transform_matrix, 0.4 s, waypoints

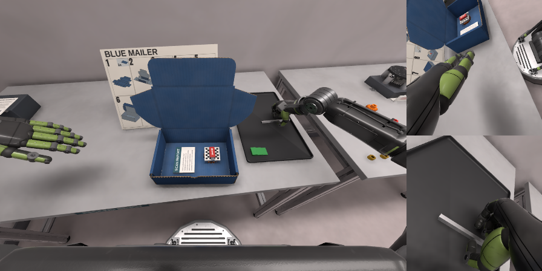R 557 -327 825, 0 0 -100, 99 12 0, 12, tips 17 28 106, 18 66 108, 6 43 74, -10 40 66, -22 39 60. L 271 415 984, -5 13 -99, -34 93 14, 29, tips 55 -104 74, 27 -143 97, 4 -153 102, -17 -145 98, -40 -122 85. Base. Head 0 52. Camera 96 0 1310, 61 0 -79, 0 -100 0
right matrix: -0.118 0.993 0.004 0.557 0.993 0.118 -0.002 -0.327 -0.003 0.004 -1.000 0.825; gripper: 0.012; thumb: 0.017 0.028 0.106; index: 0.018 0.066 0.108; middle: 0.006 0.043 0.074; ring: -0.010 0.040 0.066; little: -0.022 0.039 0.060
left matrix: -0.941 -0.335 -0.049 0.271 -0.339 0.932 0.129 0.415 0.002 0.138 -0.990 0.984; gripper: 0.029; thumb: 0.055 -0.104 0.074; index: 0.027 -0.143 0.097; middle: 0.004 -0.153 0.102; ring: -0.017 -0.145 0.098; little: -0.040 -0.122 0.085
base: 0.000 0.000 0.000
head: -0.001 0.908

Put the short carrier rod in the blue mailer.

right matrix: -0.118 0.993 0.004 0.556 0.993 0.118 -0.002 -0.327 -0.003 0.003 -1.000 0.817; index: 0.018 0.066 0.107; ring: -0.010 0.040 0.065
left matrix: -0.941 -0.335 -0.048 0.271 -0.339 0.932 0.130 0.415 0.001 0.138 -0.990 0.984; gripper: 0.028; middle: 0.003 -0.152 0.103
